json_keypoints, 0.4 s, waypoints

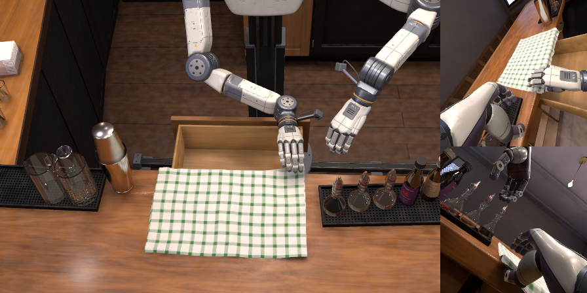R 656 112 1070, 83 8 -56, 56 5 83, 43, tips 15 18 124, 21 76 125, 4 76 125, -12 77 122, -28 79 109. L 635 228 1187, 0 0 -100, -75 66 0, 48, tips 15 -15 124, 21 -78 125, 4 -78 125, -12 -78 122, -28 -81 109. Base. Camera 1639 40 2453, -61 -10 -79, -7 100 -7
{"right": {"points": [556.5, 102.4, 1137.0, 638.0, 110.1, 1043.7, 673.3, 113.6, 1096.3], "thumb": [15.0, 17.8, 124.2], "index": [21.0, 76.3, 125.3], "middle": [4.4, 76.0, 124.9], "ring": [-12.4, 77.2, 121.9], "little": [-27.9, 78.9, 109.2]}, "left": {"points": [634.4, 227.7, 1307.5, 609.3, 250.5, 1187.4, 660.2, 205.3, 1187.5], "thumb": [15.1, -15.2, 123.7], "index": [20.9, -78.4, 125.2], "middle": [3.8, -78.2, 125.0], "ring": [-12.4, -78.4, 121.7], "little": [-27.7, -81.0, 109.3]}, "base": [0.0, 0.0, 0.000]}

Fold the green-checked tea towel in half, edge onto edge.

{"right": {"points": [554.7, 101.8, 1134.9, 638.8, 109.9, 1045.5, 668.9, 112.8, 1090.4], "thumb": [15.0, 22.8, 124.2], "index": [21.0, 71.3, 125.3], "middle": [4.4, 72.0, 124.9], "ring": [-12.4, 71.2, 121.9], "little": [-27.9, 73.9, 109.2]}, "left": {"points": [634.3, 227.7, 1307.5, 609.2, 250.5, 1187.4, 660.3, 205.2, 1187.5], "thumb": [15.2, -15.8, 124.1], "index": [21.0, -77.8, 125.3], "middle": [3.8, -78.9, 125.3], "ring": [-12.4, -78.5, 121.7], "little": [-28.0, -80.3, 109.5]}, "base": [0.0, -0.1, 0.000]}
